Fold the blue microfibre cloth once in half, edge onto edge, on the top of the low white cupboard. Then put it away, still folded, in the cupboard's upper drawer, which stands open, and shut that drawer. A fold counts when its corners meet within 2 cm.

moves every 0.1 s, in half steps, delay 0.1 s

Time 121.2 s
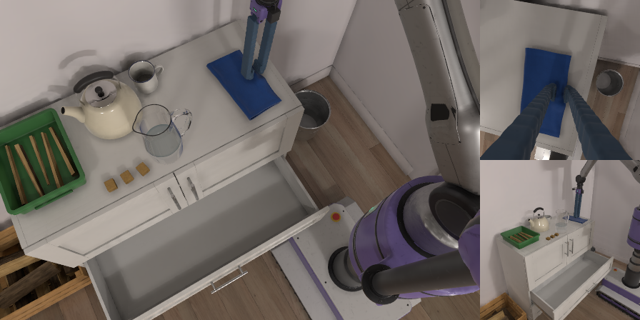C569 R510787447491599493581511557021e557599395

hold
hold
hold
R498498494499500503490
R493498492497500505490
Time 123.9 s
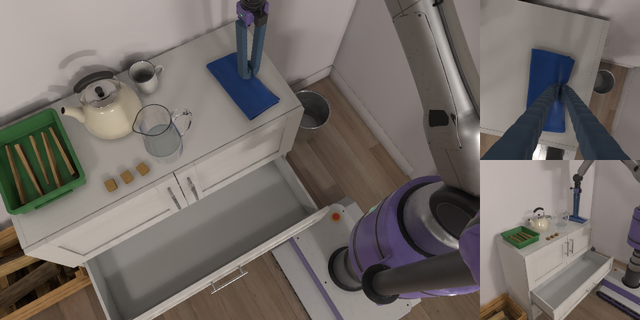C569 R506783444501600501582498557003e549596386

R493488492516500476500
R493488492516500476500
R491490492517500476500
R493492492517500476500
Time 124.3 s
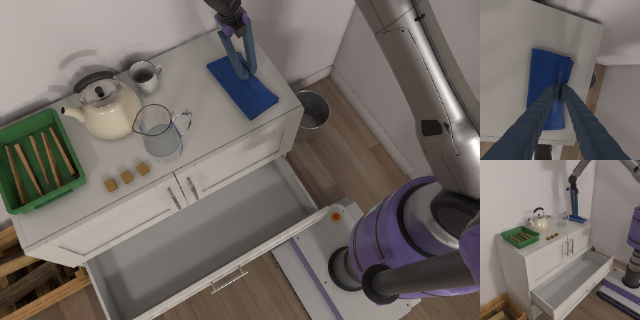C569 R504780442520597514579475556003e535599376

R494492494516500478500
R496494495513500481500
R497494497510500486500
R497494497508500491500
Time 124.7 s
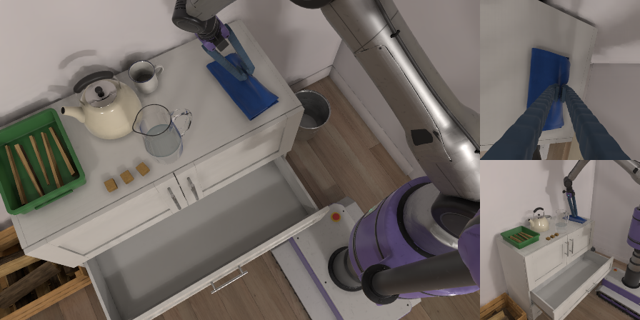C569 R502780441534591523574458552003e525605370

R499496498505500494500
hold
R502498499502500499500
hold
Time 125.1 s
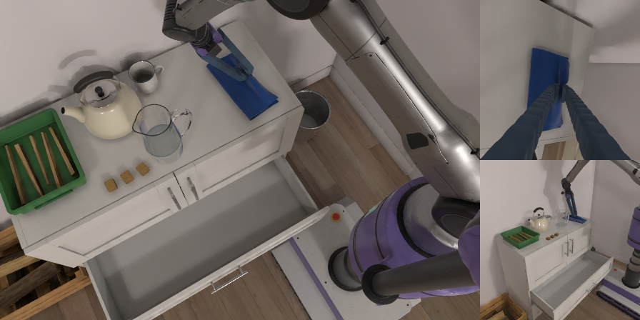C569 R502780441538589526573454551003e523607369

hold
hold
R501498497495500506500
R501498496493500511500
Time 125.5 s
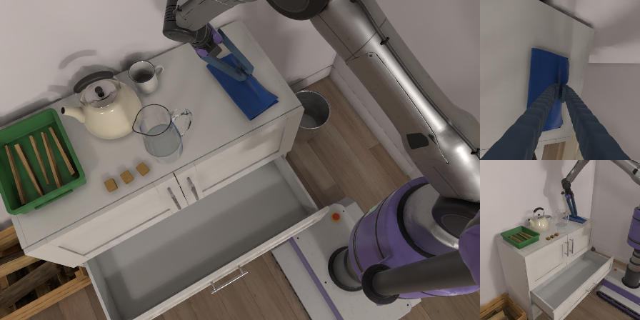C569 R502780441537589526573455551003e523606370

R503498497488500516500
R501500497484500522500
R500498500483500524500
R500498500481500527500
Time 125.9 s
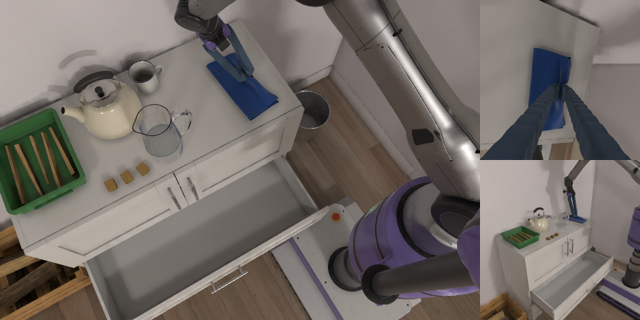C569 R502780441528594519577466554003e530602373

R497498499481500527500
R500498500481500527500
R501498497481500525500
R499498498483500524500
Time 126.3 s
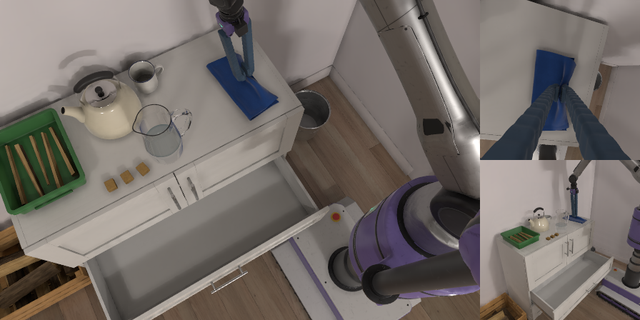C569 R502781441507600505582491557003e545596382

R500500500487500519500
R502498499490500514500
R501496497494500508500
hold
